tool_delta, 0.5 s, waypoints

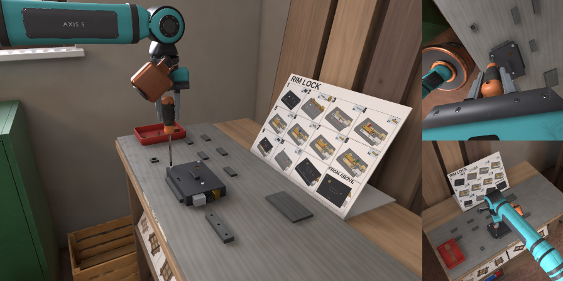R -113 267 762, 0 100 0, 98 0 20, 33. Camera 478, 0 41 91, 100 0 0

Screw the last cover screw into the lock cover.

R501499496500500455490
